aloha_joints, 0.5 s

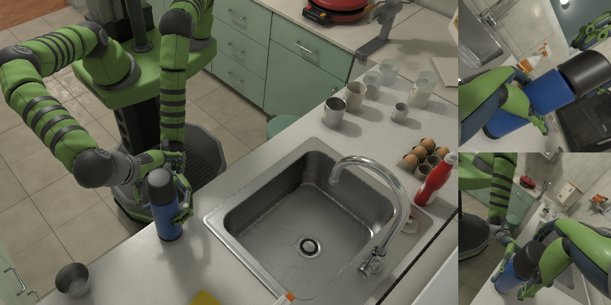R joints 46 48 52 65 -12 87 -96, 650 -389 241, -1 14 -99, -9 99 14, 110, tips 15 -21 143, 23 103 144, 6 104 144. L joints -51 86 -14 79 18 -61 81, 645 -399 115, 34 -94 -1, -94 -34 0, 76, tips 14 3 146, 23 -87 145, 6 -88 145. Torso joints 498. Camera 1202 -651 1046, -48 44 -76, 67 74 1
[-0.899, 1.506, -0.236, 1.373, 0.318, -1.057, 1.414, 0.64, 0.014, 0.003, 0.146, 0.023, -0.087, 0.145, 0.006, -0.088, 0.145, 0.797, 0.842, 0.915, 1.127, -0.202, 1.512, -1.680, 0.93, 0.015, -0.021, 0.143, 0.023, 0.103, 0.144, 0.006, 0.104, 0.144, 0.498]

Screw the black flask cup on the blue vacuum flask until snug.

[-0.900, 1.504, -0.237, 1.374, 0.318, -1.056, 1.413, 0.51, 0.016, -0.023, 0.149, 0.022, -0.060, 0.140, 0.006, -0.074, 0.141, 0.797, 0.842, 0.914, 1.128, -0.202, 1.511, -1.679, 0.77, 0.015, -0.012, 0.144, 0.023, 0.092, 0.144, 0.006, 0.094, 0.144, 0.498]
